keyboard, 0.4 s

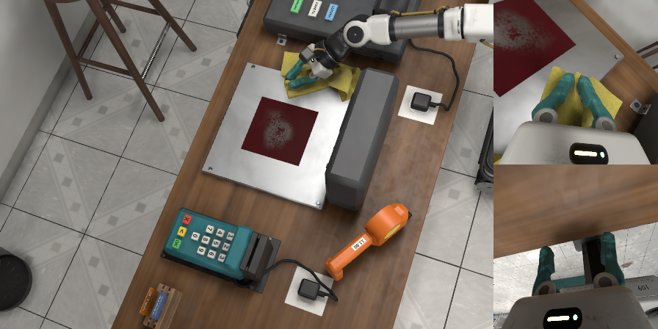R 392 1203 912, 0 100 0, 36 0 93, 72. L -68 1228 693, -78 58 -22, -27 0 96, 6. Camera 1256, -13 92 37, 99 14 0

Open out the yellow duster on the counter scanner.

L> r4 z2
